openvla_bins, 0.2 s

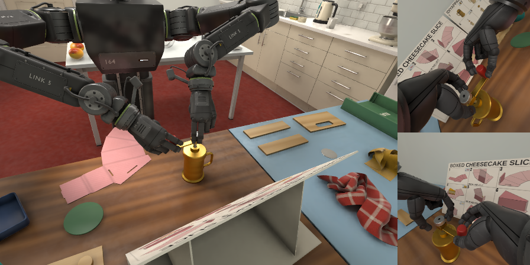R -63 22 569, 51 34 79, 62 50 -61, 24, tips 13 21 105, 20 58 106, 5 57 105, -8 34 56, -18 33 50. L -9 5 598, -7 78 62, -11 -62 78, 34, tips 13 -16 105, 19 -63 105, 6 -63 106, -8 -33 55, -18 -33 49. Base. Camera 1316, 7 -80 -59

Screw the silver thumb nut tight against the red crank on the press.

128 128 128 128 128 128 76 128 128 128 128 128 128 128 128 128 128 128 128 128 128 128 128 128 127 134 61 78 109 128 128 128 128 128 128 128 128 128 128 128 128 128 128 128 128 128 128
